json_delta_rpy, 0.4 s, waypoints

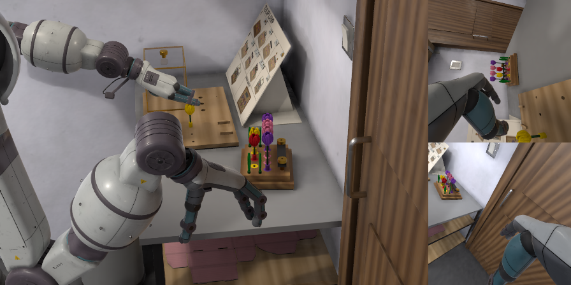R 418 -406 258, 0 0 -100, 100 0 0, 119, tips 21 -13 152, 30 130 154, 6 130 155. L 669 349 143, 77 16 -62, -29 95 -13, 29, tips 21 -24 153, 22 -92 155, 8 -55 93. Base. Camera -42 -1424 1068, 36 80 -49, 90 -42 -3

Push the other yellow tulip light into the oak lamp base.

{"right": {"position": {"x": 0.3, "y": -0.4, "z": -0.3}, "rotation": {"roll": 0.0, "pitch": 0.1, "yaw": 0.0}}, "left": {"position": {"x": -6.7, "y": 49.4, "z": -26.8}, "rotation": {"roll": -1.4, "pitch": 2.1, "yaw": -0.3}, "thumb": {"thumb_x": 0.2, "thumb_y": -0.2, "thumb_z": 0.0}, "index": {"index_x": -0.1, "index_y": 0.3, "index_z": 0.0}, "middle": {"middle_x": -0.1, "middle_y": -0.1, "middle_z": 0.2}}, "base": {"forward": 0.0, "left": 0.2, "turn_left": 0.0}}
